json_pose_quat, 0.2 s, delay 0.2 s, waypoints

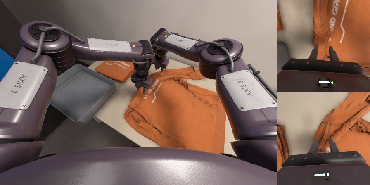R 696 -162 90, 27 -16 -95, -52 -86 0, 36. L 498 -21 92, 0 0 -100, -51 -86 0, 36. Base. Head 0 55. Camera 120 -7 606, 57 0 -82, 0 -100 -1
{"right": {"position": [0.696, -0.162, 0.090], "rotation": [0.041, 0.952, -0.264, 0.152], "gripper": 0.036}, "left": {"position": [0.498, -0.021, 0.092], "rotation": [0.001, -0.964, 0.265, -0.001], "gripper": 0.036}, "base": [0.000, 0.000, 0.000], "head": [-0.001, 0.961]}

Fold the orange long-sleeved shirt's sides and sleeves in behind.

{"right": {"position": [0.706, -0.172, 0.070], "rotation": [0.043, 0.952, -0.264, 0.148], "gripper": 0.040}, "left": {"position": [0.498, -0.021, 0.072], "rotation": [0.002, -0.964, 0.266, 0.001]}, "base": [0.001, 0.000, 0.000]}
